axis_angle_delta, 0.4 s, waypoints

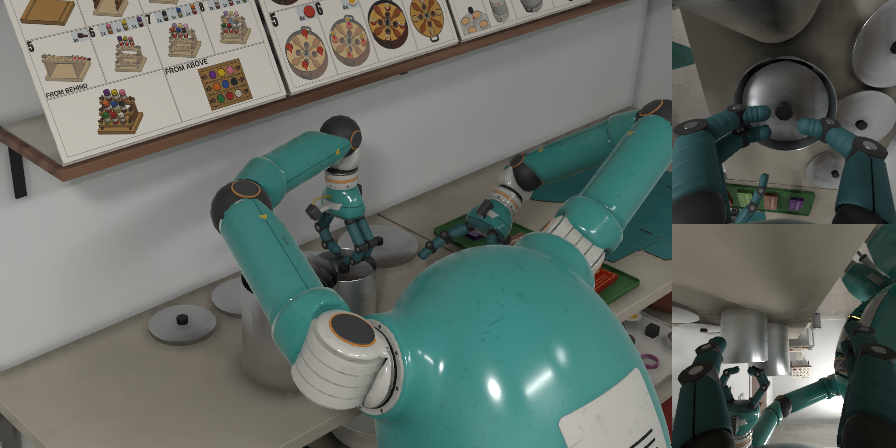R 361 -312 97, 0 81 -58, -100 0 0, 126, tips 0 -75 145, 12 74 147, -12 74 147. L 471 -135 137, -6 0 -100, 100 0 -6, 25, tips 0 22 129, 12 -21 131, -12 -20 131. Base. Camera -753 1033 1110, 64 -60 -47, -68 -73 1

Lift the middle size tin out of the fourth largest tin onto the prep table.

right position: 0.0 0.0 0.0; thumb: 0.0 0.0 0.0; index: 0.0 -0.1 -0.1; middle: 0.0 -0.1 0.0
left position: 0.0 0.0 -2.4; rotation: -0.55 -0.84 -0.03 0.1; thumb: 0.0 0.0 0.0; index: 0.0 0.0 0.0; middle: 0.0 0.0 0.0
base: 0.0 0.0 0.0
